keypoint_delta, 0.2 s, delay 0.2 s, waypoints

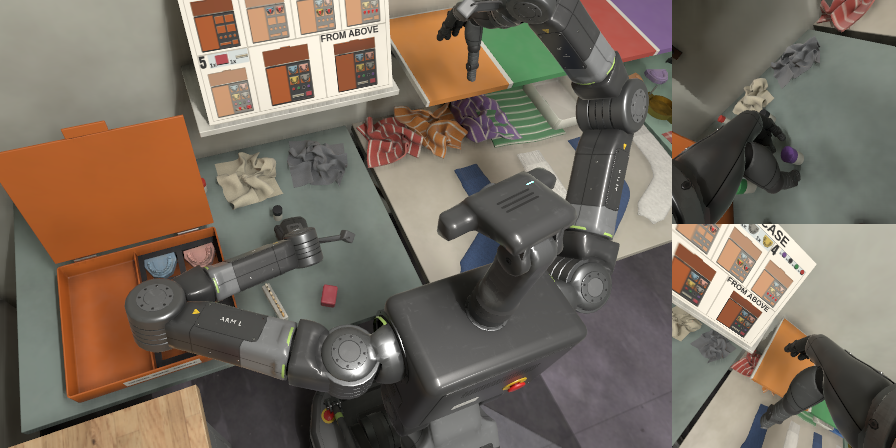R 272 596 741, 0 100 0, -34 0 94, 96, tips 15 -12 123, 21 106 124, 4 106 125, -13 107 122, -28 104 102. L -19 1053 559, 0 100 0, 26 0 -97, 34, tips 15 -13 124, 15 -80 125, 6 -44 74, -10 -40 66, -22 -39 59. Base. Camera 1901, 6 86 51, 100 -7 0

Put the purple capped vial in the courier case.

R500500500500500500500500500t500500500 L500500500497500511503500489t500492500i500509500m500500499r500500499l501500499 B500500500
